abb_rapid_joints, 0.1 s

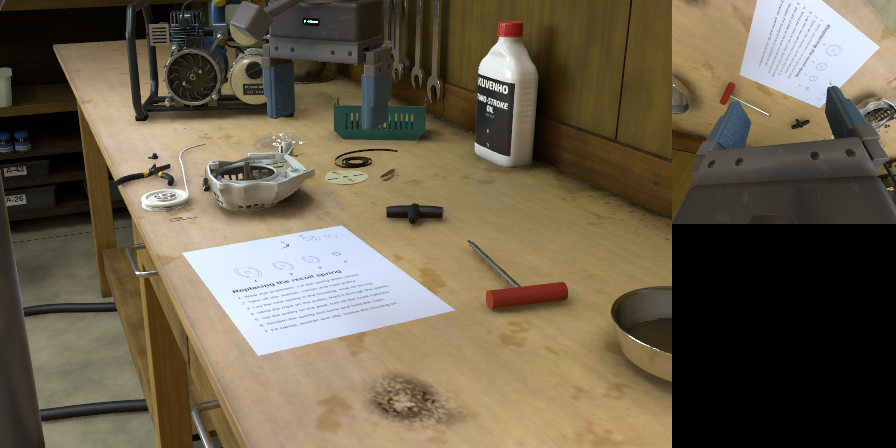R joints 25 21 83 0 76 -20, 395 -234 206, 0 0 -100, 8 100 0, 94. Camera -323 -558 379, 86 38 -35, 40 -92 -1
MoveAbsJ [24.6,20.6,83.4,0.1,75.8,-20.0], vmax, fine, tool0;
g_MoveTo 94.0;

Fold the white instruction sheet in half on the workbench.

MoveAbsJ [22.3,21.9,86.5,0.0,71.5,-8.2], vmax, fine, tool0;
g_MoveTo 62.0;
